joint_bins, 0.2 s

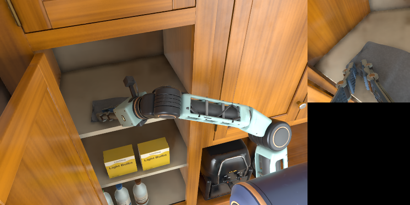R joints 16 30 113 75 -69 67 -134, 406 461 1573, 62 62 -49, 67 -74 -8, 16. Torso joints 445. Camera -175 399 2070, 76 -14 -64, -24 -97 -7

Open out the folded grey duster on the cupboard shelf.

133 132 132 130 129 125 133 14 128
